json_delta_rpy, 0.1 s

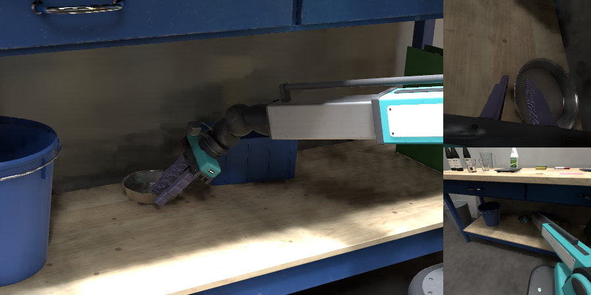R 518 -760 284, 58 -37 -72, -18 -93 33, 33. Camera 1148 672 981, -46 -82 -35, -88 48 2

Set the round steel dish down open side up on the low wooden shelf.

{"arm": {"position": {"x": -2.4, "y": 4.1, "z": 8.6}}}
